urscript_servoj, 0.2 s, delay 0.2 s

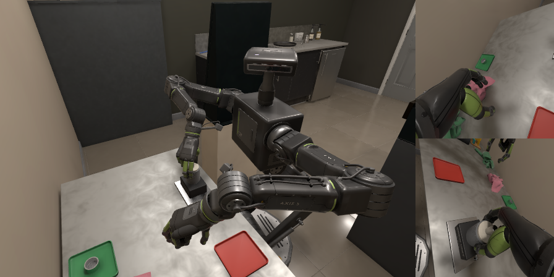R joints 107 24 -95 123 -106 58 -127, 362 52 931, 0 -1 -100, 59 81 -1, 52, tips 16 13 124, 24 80 125, 6 80 125, -10 42 56, -22 42 51. L joints -24 107 33 99 113 -59 -10, 468 387 999, 0 -1 -100, -89 45 0, 56, tips 15 -11 124, 24 -82 126, 6 -82 125, -10 -40 66, -21 -39 60. Torso joints 317. Base. Camera 542 741 1523, -29 -80 -53, -94 34 -1
servoj([1.8591, 0.4269, -1.6647, 2.1431, -1.8422, 1.0204, -2.2168]) # right
rq_move(117) # right
set_thumb([0.016, 0.013, 0.124]) # right
set_index([0.024, 0.080, 0.125]) # right
set_middle([0.006, 0.080, 0.125]) # right
set_ring([-0.010, 0.042, 0.056]) # right
set_little([-0.022, 0.042, 0.051]) # right
servoj([-0.4215, 1.8716, 0.5798, 1.7266, 1.9771, -1.0249, -0.1812]) # left
rq_move(106) # left
set_thumb([0.015, -0.011, 0.124]) # left
set_index([0.024, -0.082, 0.126]) # left
set_middle([0.006, -0.082, 0.125]) # left
set_ring([-0.010, -0.040, 0.066]) # left
set_little([-0.021, -0.039, 0.060]) # left
set_torso([0.317])
set_base([0.000, 0.000, 0.0000])

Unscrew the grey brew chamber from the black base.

servoj([1.8008, 0.4724, -1.6356, 2.0541, -1.6054, 0.9075, -2.7413]) # right
rq_move(107) # right
set_thumb([0.017, 0.009, 0.124]) # right
set_index([0.024, 0.082, 0.125]) # right
set_middle([0.006, 0.082, 0.125]) # right
set_ring([-0.010, 0.043, 0.056]) # right
set_little([-0.021, 0.041, 0.052]) # right
set_ring([-0.010, -0.040, 0.067]) # left
set_little([-0.021, -0.039, 0.059]) # left
set_base([0.000, 0.000, -0.0003])
